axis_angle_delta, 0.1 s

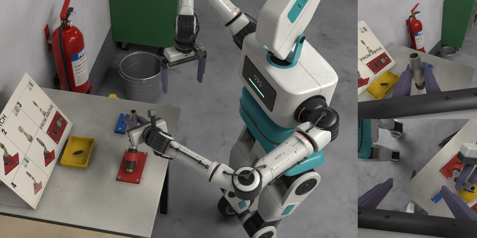R 345 -170 320, 0 0 -100, 100 3 0, 128. L 538 -184 199, 9 -90 -42, -99 -10 0, 26. Base. Camera 915 984 1516, -30 -61 -73, -91 41 3

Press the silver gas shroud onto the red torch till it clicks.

right position: 0.0 0.0 0.0
left position: 0.0 0.0 -0.5; gripper: 0.0
base: 0.0 0.0 0.0
